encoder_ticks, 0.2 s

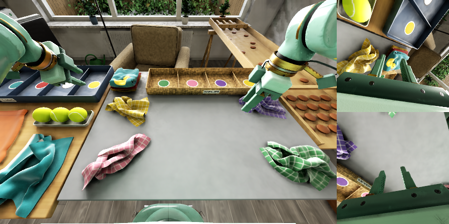R joints 107 61 -74 118 144 -124 39, 468 -259 933, 0 10 -100, -89 45 4, 40. L joints 69 56 -28 116 100 -123 6, 587 338 952, 56 1 -83, 79 27 54, 40. Torso joints 180. Base. Head 0 52. Camera 217 0 1205, 62 0 -78, 0 -100 0
3262,2741,1206,3393,3686,641,2488,40,2833,2680,1729,3368,3190,650,2114,40,180,0,0,2048,2047,2635

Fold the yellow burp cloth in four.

3277,2722,1188,3400,3676,653,2558,43,2852,2664,1710,3359,3206,633,2091,43,180,0,0,2048,2046,2635
